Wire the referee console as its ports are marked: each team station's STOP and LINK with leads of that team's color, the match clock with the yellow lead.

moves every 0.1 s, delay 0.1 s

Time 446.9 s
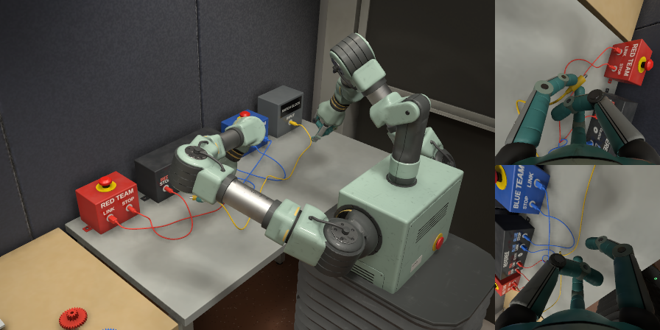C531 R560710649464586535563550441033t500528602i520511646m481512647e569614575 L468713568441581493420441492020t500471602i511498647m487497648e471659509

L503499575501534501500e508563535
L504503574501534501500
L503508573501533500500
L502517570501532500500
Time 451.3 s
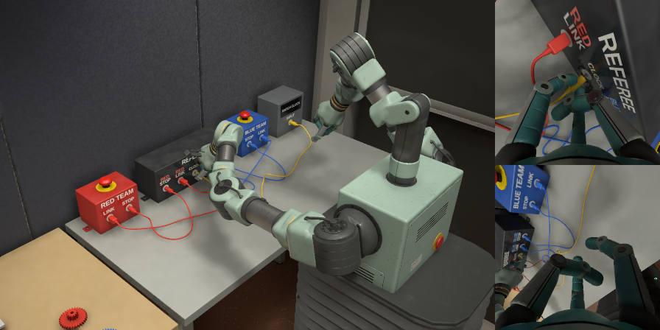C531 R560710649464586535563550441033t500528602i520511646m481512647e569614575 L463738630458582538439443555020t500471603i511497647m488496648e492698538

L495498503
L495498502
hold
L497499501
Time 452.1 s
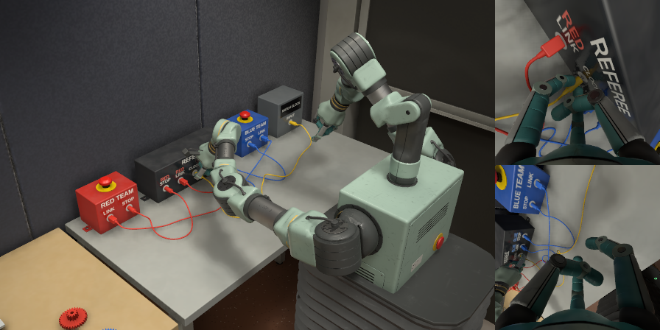C531 R560710649464586535563550441033t500528602i520511646m481512647e569614575 L461738632458583537438444555020t500471603i511494647m488494648e493697540

hold
hold
hold
hold
Lt500501499i503498499m497498499
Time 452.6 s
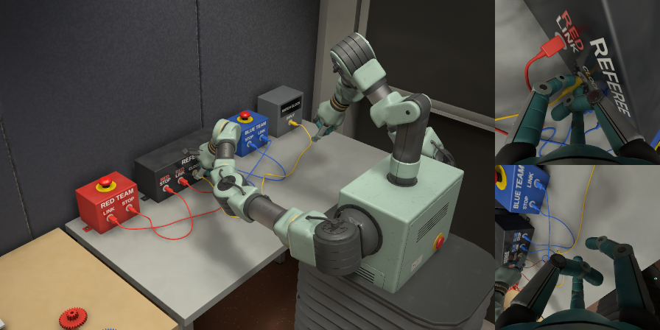C531 R560710649464586535563550441033t500528602i520511646m481512647e569614575 L461738632458583538438444555021t500471602i511494647m488494648e493697540

Li508496499m492496499
Lt500500501i508496499m492495499
Lt500500501i509495500m491495500
Li505497501m496497501
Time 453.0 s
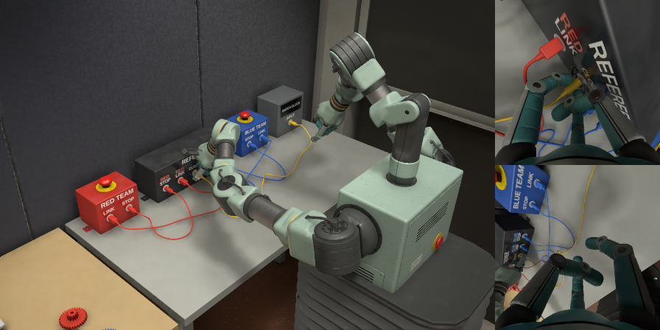C531 R560710650464587535563550441033t500528602i520511646m481512647e569614575 L461738632458582538438443555032t500472603i519490646m480490647e493697540

Li502498501m499499500
Li499499500m502500499
hold
Li499500500
hold
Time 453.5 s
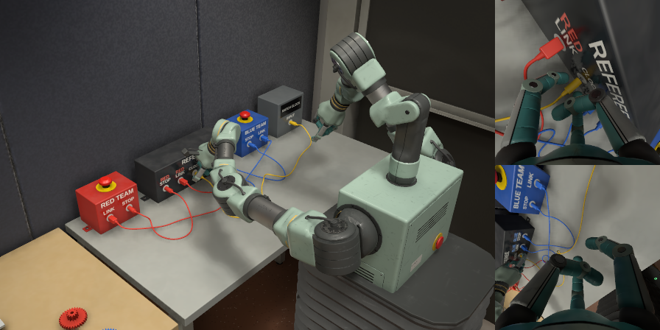C531 R560710649464586535563550441033t500528602i520511646m481512647e569614575 L461738632458582538439443555034t500472603i520488647m480489647e493697540

hold
hold
hold
L504499495498500498500
L507500491497501497500
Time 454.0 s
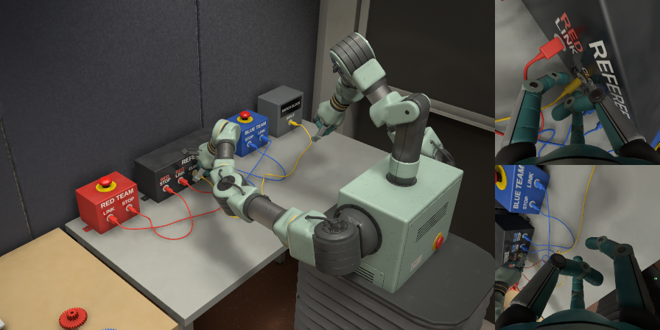C531 R560710649464586535563550441033t500528602i520511646m481512647e569614575 L461738632458582538439443555034t500472602i520488647m480489647e493697540

L510500489496502495500
L510501488496503495500
L508500490497502496500
hold
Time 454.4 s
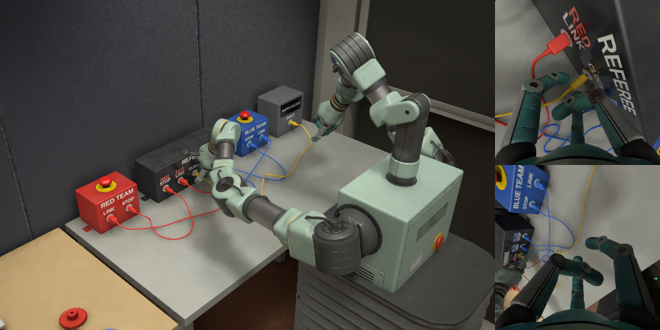C531 R560710649464586535563550441033t500528602i520511646m481512647e569614575 L464739629462586535437448558033t500472603i520488647m480489647e492697538

hold
hold
hold
hold
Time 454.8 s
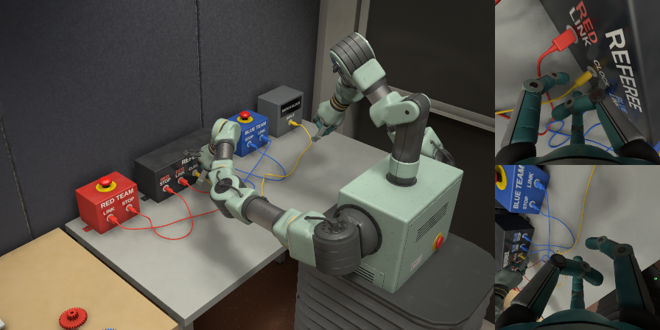C531 R560710649464586535563550441033t500528602i520511646m481512647e569614575 L464739628463587534437450559034t500472603i520488647m480489647e492698538

Li492505500m508505500
Li487508496m513508496
Li486508495m513508495
Li486508493m514508493
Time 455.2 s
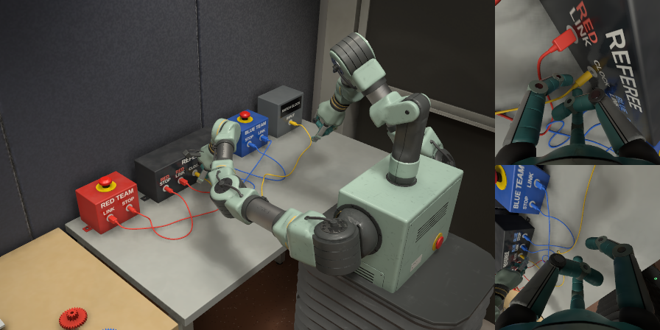C531 R560710649464586535563550441033t500528602i520511646m481512647e569614575 L464739628463587534437450559017t500472602i509495644m491495644e492698538

Li489507494m511506494
Li487507493m513507493
Li486507492m513506493
Lt500500499i486506492
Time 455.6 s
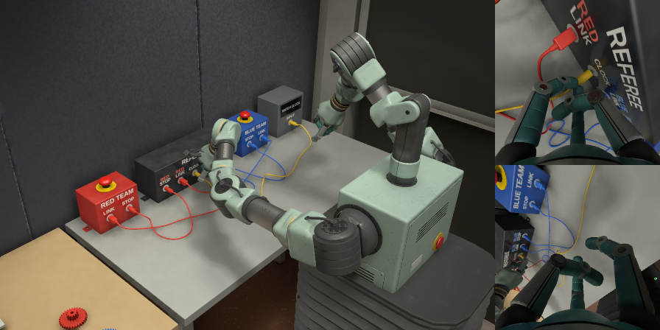C531 R560709649464586535563550441033t500528602i520511646m481512647e569614575 L465739628464587534437450559013t500472603i507497644m492498644e492698538

Lt500500497
Lt500500498m514504492
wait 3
L497498500
L496497501
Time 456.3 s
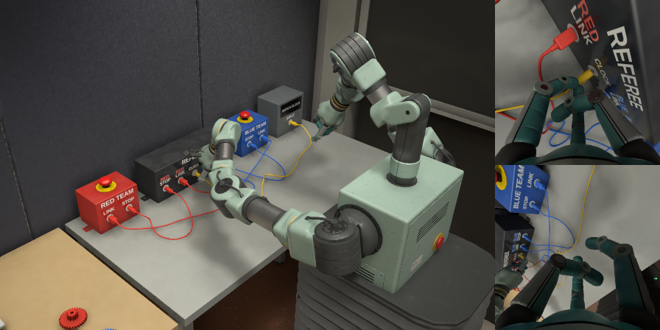C531 R560710649464586535563550441033t500528602i520511646m481512647e569614575 L465739628464587534437450559014t500472600i507497644m492498644e492698538

L494497502
L493496503
L493496504
L492496504t500500499
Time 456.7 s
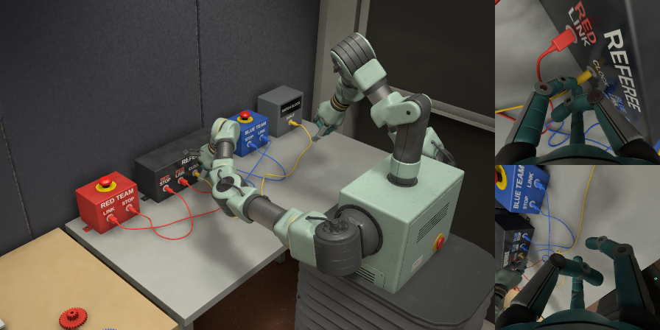C531 R560709649464586535563550441033t500528602i520511646m481512647e569614575 L464739629464587534437451560016t500472600i508494645m493494645e493696539

L492496504i486510490
L491496504m513510491
L491496505t500500501i486511490m514510491
L491496505
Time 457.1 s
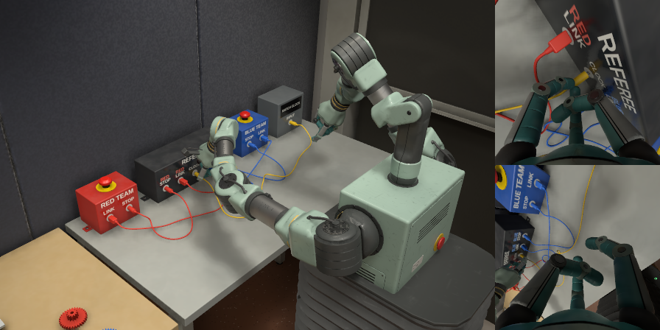C531 R560709649464586535563550441033t500528602i520511646m481512647e569614575 L463738630465587534437451560020t500472600i508490646m493490645e495695541

L491495504t500500502
L491495504
L491495504
L491495504
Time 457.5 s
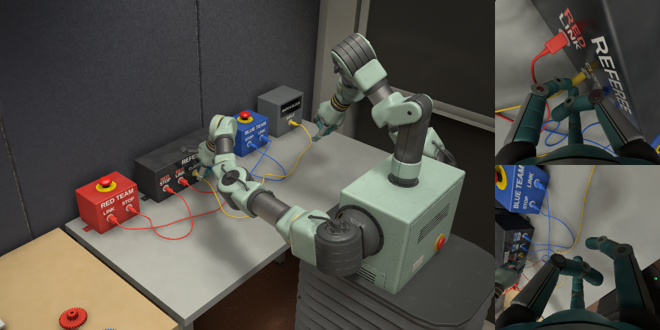C531 R560709649464586535563550441033t500528602i520511646m481512647e569614575 L463737631465588533436452560024t500472602i509486647m493487646e496693542

L491495503
hold
hold
hold
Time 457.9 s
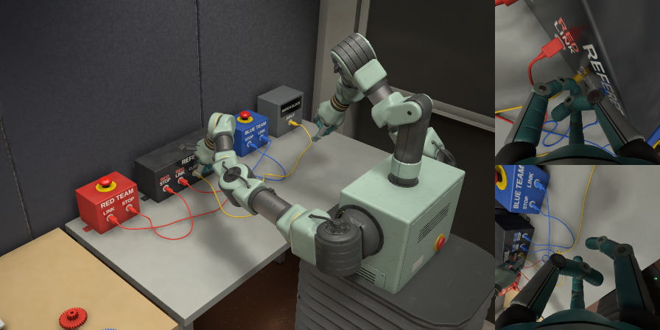C531 R560710650464587535563550441033t500528602i520511646m481512647e569614575 L460736632464587534436451559010t500472602i506499643m495499643e497692543

Lt500500499
Lt500500499
Lt500500501
hold
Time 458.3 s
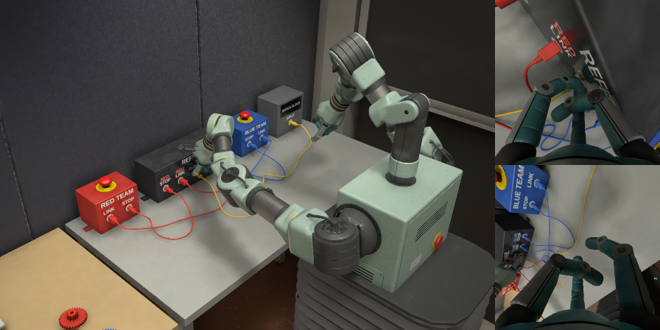C531 R560709649464586535563550441033t500528602i520511646m481512647e569614575 L460736632463587534437450559010t500472601i506500643m495500642e496692543

hold
R500499499 L502500496
L505501494t500500498
L506502493
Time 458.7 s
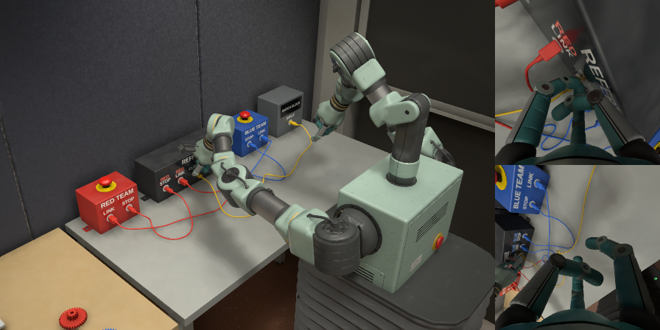C531 R560710649464587535563550441033t500528602i520511646m481512647e569614575 L461737632463587534437450559010t500472602i506500643m495500642e496693542

L507502492
L507502492
L507502493
L505502494t500500501
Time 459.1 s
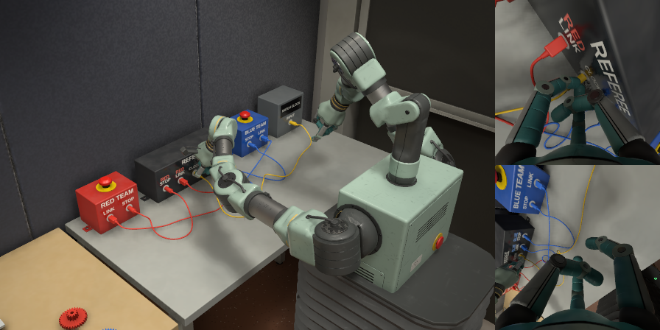C531 R560709649464586535563550441033t500528602i520511646m481512647e569614575 L462737630463586534437450559010t500472600i506501642m495501642e494695540

hold
Lt500500502
hold
hold
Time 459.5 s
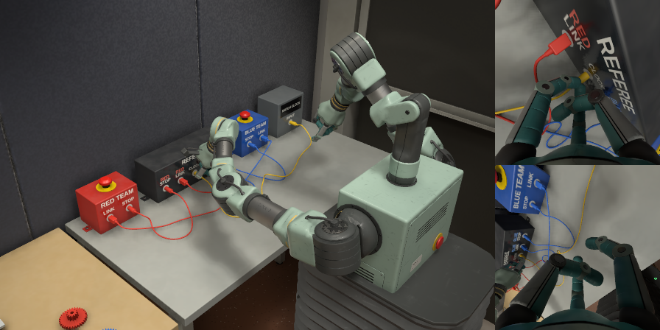C531 R560709649464586535563550441033t500528602i520511646m481512647e569614575 L463738629463586534437450559011t500472602i506501642m496502642e493696539

Lt500500498
Li505492504m493491505
Li509489503m491490503
Li509490503m491490503
Li510493502m492488503
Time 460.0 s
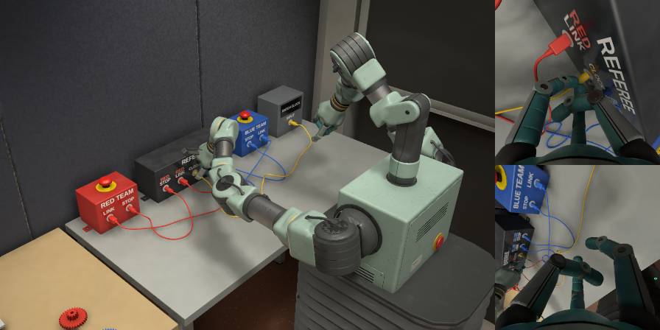C531 R560709649464586535563550441033t500528602i520511646m481512647e569614575 L463738629463586534437450559016t500472600i511494645m494500642e493696539

Lt500500501m490485505
Lm487484506
Lt500500502m488493503
Li501499500m494502501
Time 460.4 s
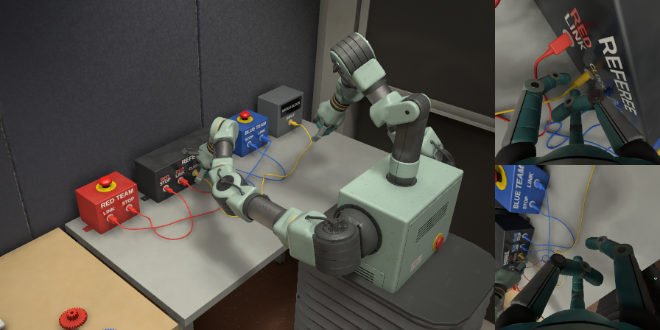C531 R560710649464586535563550441033t500528602i520511646m481512647e569614575 L463738629463587534437450559034t500472601i519489646m482483647e493696539

Lm500506499
hold
Lm502503499
hold
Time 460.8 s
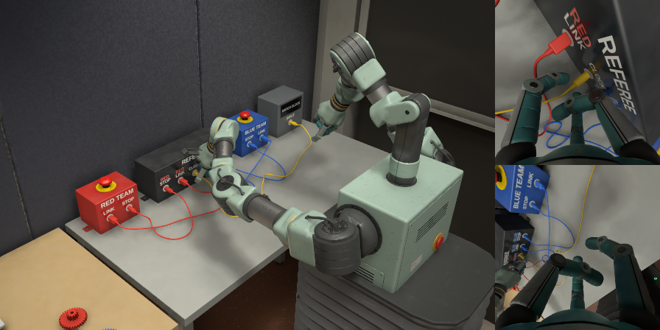C531 R560709649464586535563550441033t500528602i520511646m481512647e569614575 L463738629463587534437450559034t500472602i520489646m480487647e493696539

hold
L501500498
L502502497500501500500
hold
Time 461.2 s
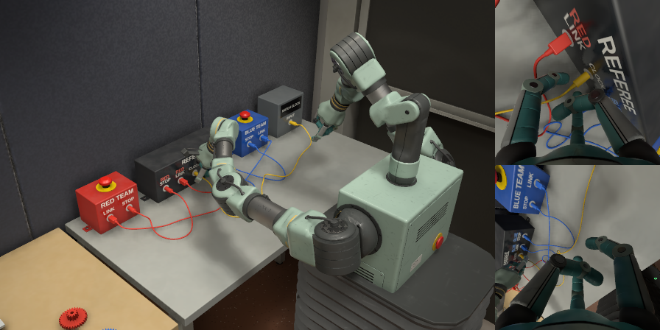C531 R560709649464586535563550441033t500528602i520511646m481512647e569614575 L463738629463587534437450559034t500472603i520489646m480488646e493696539

hold
hold
L501499498
hold
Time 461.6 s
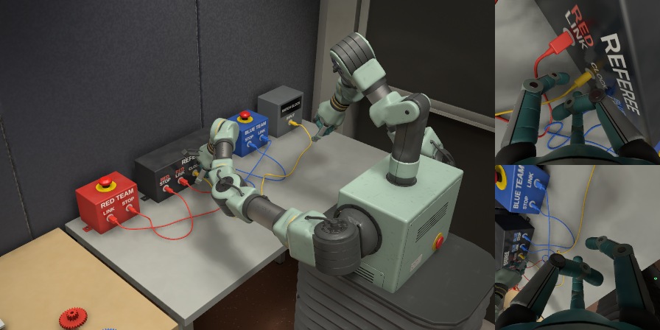C531 R560709649464586535563550441033t500528602i520511646m481512647e569614575 L463739629464587534437450560034t500472602i520489646m480488646e493697539

hold
Li492505500m509505500
Li487507496m513507496
Li487508495m513507495
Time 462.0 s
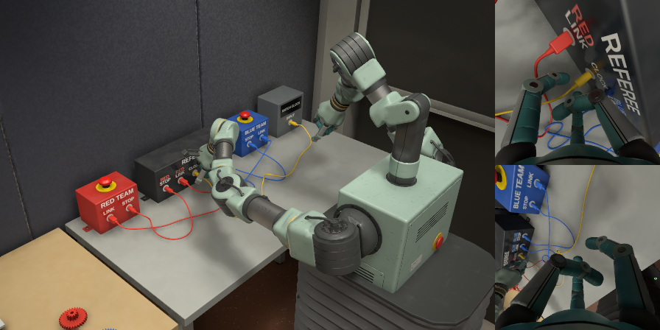C531 R560709649464586535563550441033t500528602i520511646m481512647e569614575 L463739629464587534437450560029t500472602i517490647m483490647e493697539

Li486508493m514508493
Li487507494m513507494
Li487507493m513507494
hold
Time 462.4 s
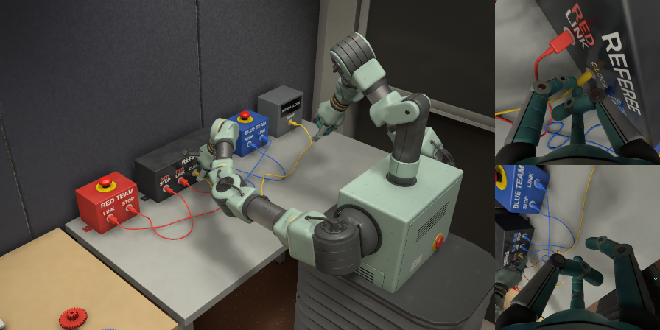C531 R560709649464586535563550441033t500528602i520511646m481512647e569614575 L464739629464587534437450560015t500472603i508497644m492496644e493697539

Lt500500499i487505493
Lt500500498i487504493m512504494
hold
Lm512504493
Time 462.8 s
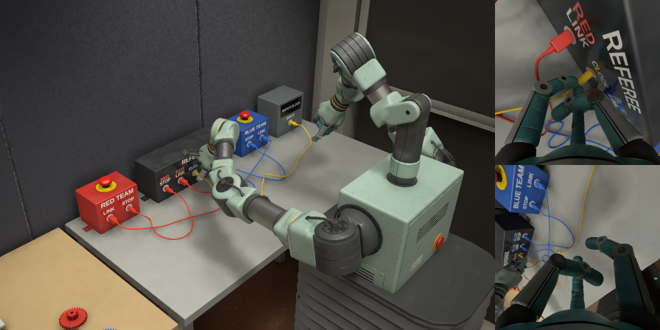C531 R560709649464586535563550441033t500528602i520511646m481512647e569614575 L464739629464587534437450560014t500472601i508498644m492497644e493697539

hold
hold
L498498500
L497497501
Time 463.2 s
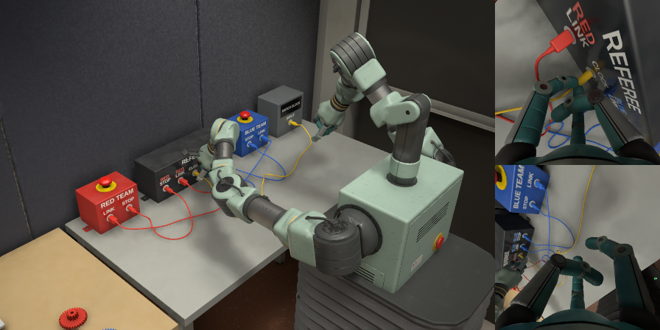C531 R560709649464586535563550441033t500528602i520511646m481512647e569614575 L464739629464587534437450560014t500472600i508497644m492497644e493697539

L495496501500499500500
L495496502
L494496503
L494496503
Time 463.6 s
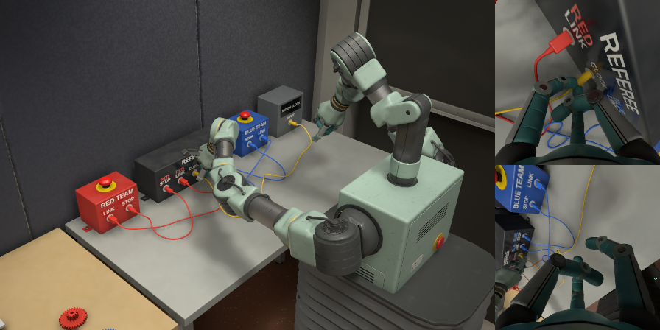C531 R560709649464586535563550441033t500528602i520511646m481512647e569614575 L463739630464587534437451560015t500472601i508496644m492496644e494696540

L493495503
L493495503i487508492
Lm512509492
L493496503t500500501i488511492m512511492
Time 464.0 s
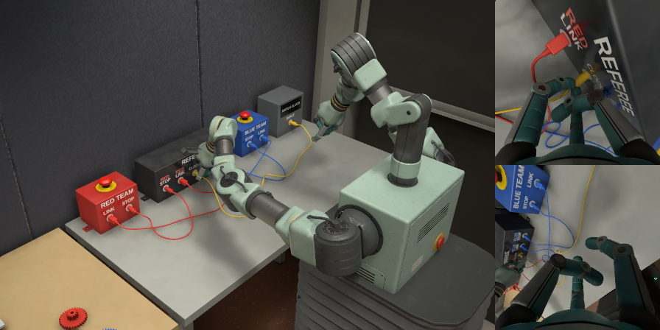C531 R560709649464586535563550441033t500528602i520511646m481512647e569614575 L462738630465587533437451560019t500472600i508491645m492492645e496694542

L493495503i487510492m512510492
L493495503t500500502
L492495503
L493495503
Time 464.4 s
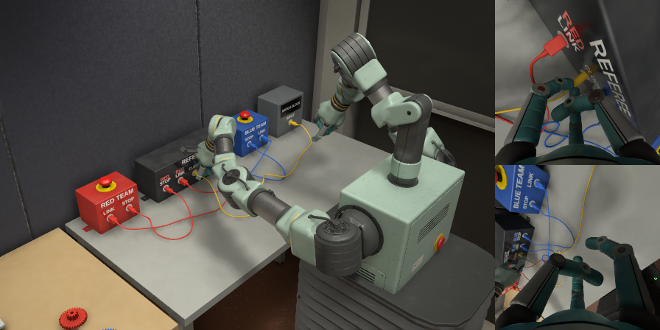C531 R560709649464586535563550441033t500528602i520511646m481512647e569614575 L462737631465587533436452560022t500472602i508488646m492489645e497693543

L493495503
hold
hold
hold
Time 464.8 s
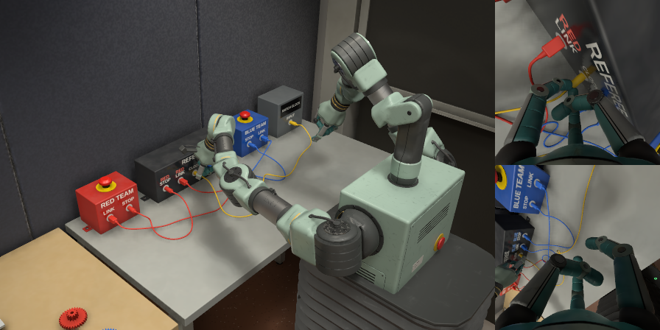C531 R560709649464586535563550441033t500528602i520511646m481512647e569614575 L462737631465588533436452560025t500472603i508486646m492486646e498692544

hold
hold
L496498499502499502500
L498499497503499503500
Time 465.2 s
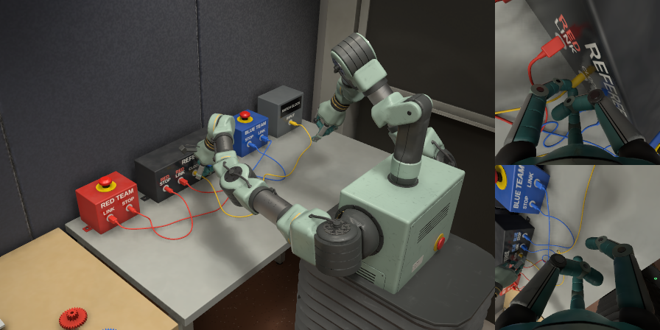C531 R560709649464586535563550441033t500528602i520511646m481512647e569614575 L462737631465588533436452560025t500472603i508486646m492486646e497692544

L499500495
L500501495
L499500495502500502500
hold
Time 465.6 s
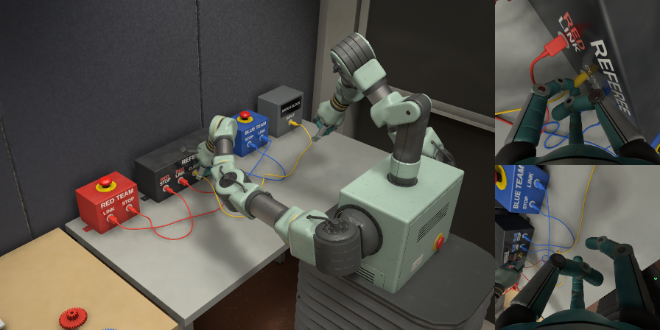C531 R560709649464586535563550441033t500528602i520511646m481512647e569614575 L462738630463586535437450559020t500472603i507491646m491491645e494695541

hold
hold
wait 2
Lt500500499i508496499m492495499
hold
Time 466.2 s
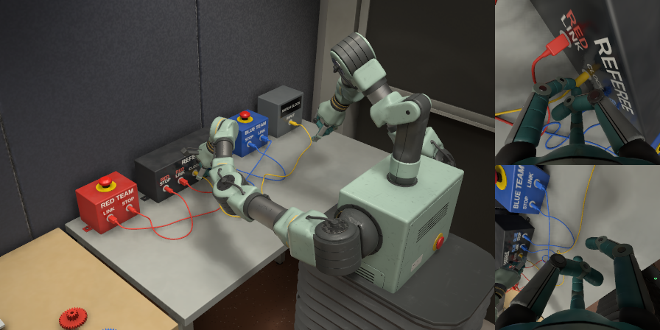C531 R560709649464586535563550441033t500528602i520511646m481512647e569614575 L463738630463586535438449559018t500472603i507492645m491492645e493696540

Li508495499
Lt500500501i509495500m492496499
Li507496501m493497500
Lt500500499i504499502m497500502
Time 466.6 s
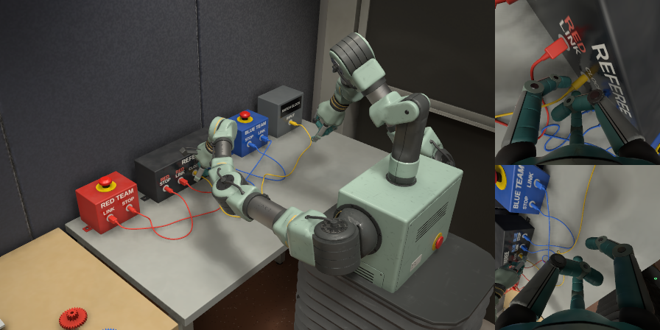C531 R560710649464587535563550441033t500528602i520511646m481512647e569614575 L461738630462586535438448559032t500472602i516487644m482487644e493696540

Lt500501497i502501502
Lt500501498i501502502m501502502
Li500502501
hold
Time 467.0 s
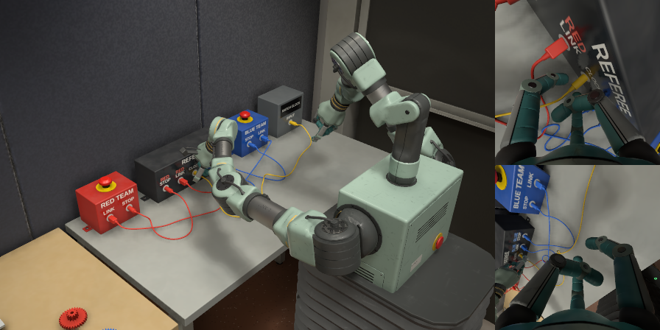C531 R560709649464586535563550441033t500528602i520511646m481512647e569614575 L461738630462586535438448559034t500472600i520488646m480488646e493696540

Lt500499501
hold
Lt500499501
Lt500500501
L501497498
L502492497
L504485495
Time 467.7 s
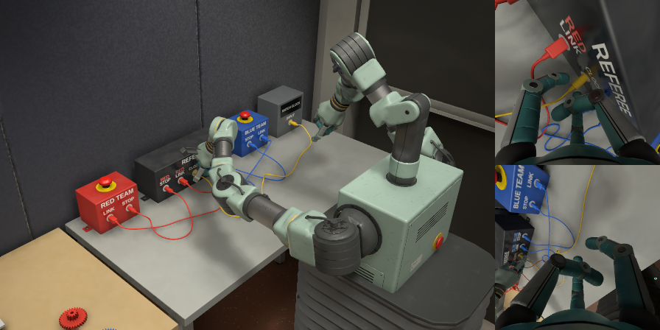C531 R560709649464586535563550441033t500528602i520511646m481512647e569614575 L462737630462586535438448559034t500472602i520488646m480488646e493696540

L507475492
L511466488
L517460483
L522457477
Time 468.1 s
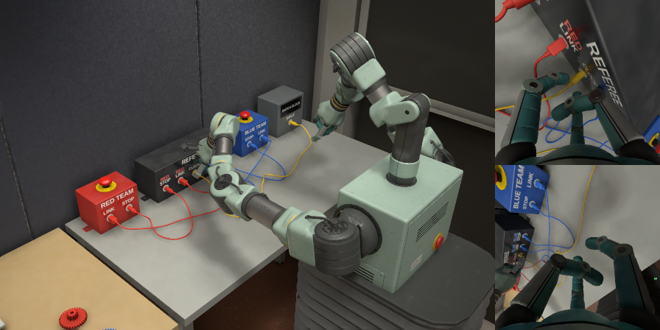C531 R560710649464586535563550441033t500528602i520511646m481512647e569614575 L464730628462585536438448559034t500472602i520488646m480488646e490694538

L528456472
L532456468
L530461470
L525468474
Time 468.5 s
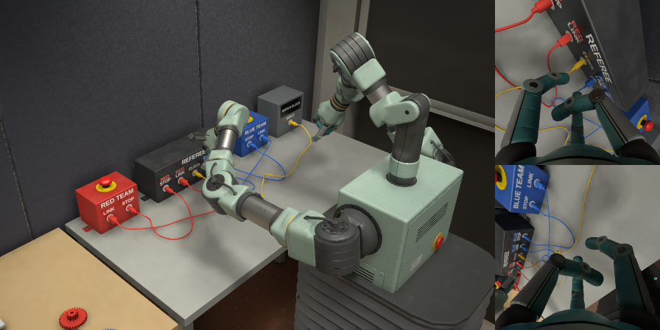C531 R560709649464586535563550441033t500528602i520511646m481512647e569614575 L472718621462585536438448558034t500472602i520488646m480488646e485691533

L517479483
hold
hold
hold
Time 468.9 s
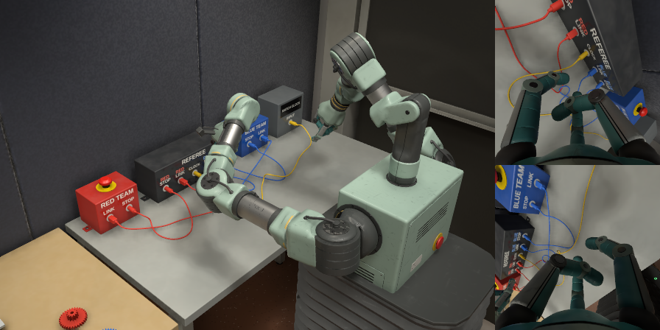C531 R560709649464586535563550441033t500528602i520511646m481512647e569614575 L477711616462585536438448559034t500472602i520488646m480488646e483688532

L501498498
hold
hold
hold
hold
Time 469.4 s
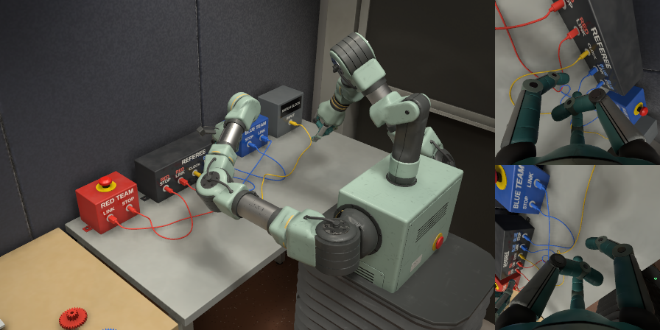C531 R560709649464586535563550441033t500528602i520511646m481512647e569614575 L477711615462586535438448559034t500472602i520488646m480488646e483688532

hold
hold
hold
hold
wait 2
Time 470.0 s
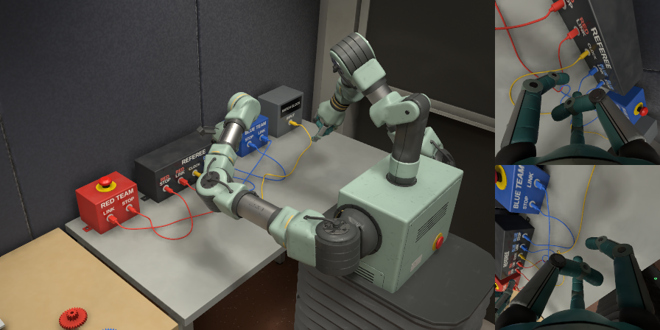C531 R560709649464586535563550441033t500528602i520511646m481512647e569614575 L477711615462586535438448559034t500472602i520488646m480488646e483688532

hold
hold
hold
hold
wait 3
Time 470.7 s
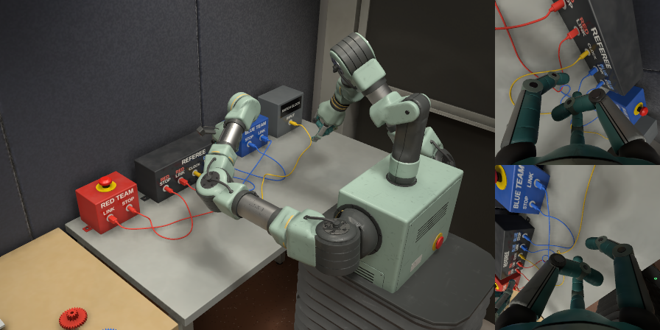C531 R560709649464586535563550441033t500528602i520511646m481512647e569614575 L477711615462586535438448559034t500472602i520488646m480488646e483688532

hold
hold
hold
hold
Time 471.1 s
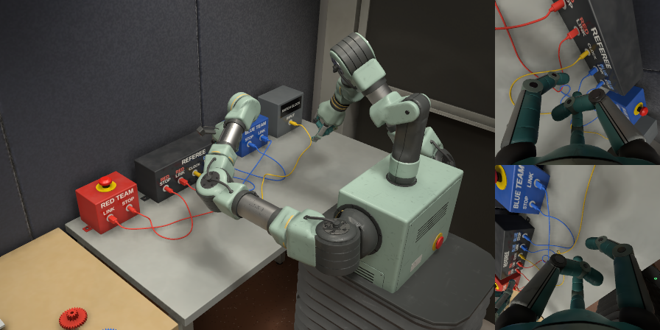C531 R560709649464586535563550441033t500528602i520511646m481512647e569614575 L477711615462586535438448559034t500472602i520488646m480488646e483688532

done
